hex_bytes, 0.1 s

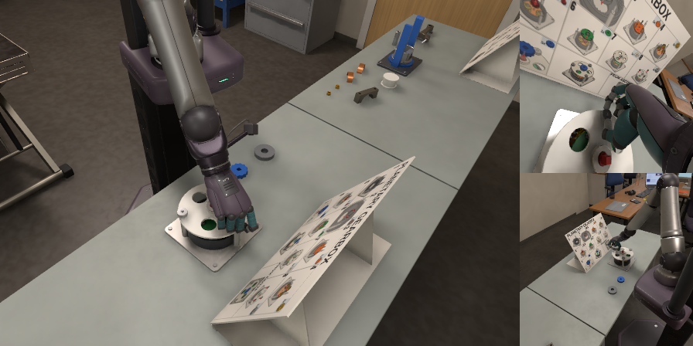R -7 654 486, 0 100 0, 56 0 -83, 6, tips 10 32 107, 23 62 109, 6 45 69, -10 42 61, -22 41 56. Base. Camera 1518, 5 71 70, 100 -7 0

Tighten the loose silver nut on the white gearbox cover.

800800800800800800E257FB7E37FF80A81A7FF800800800800800800800800800800800800
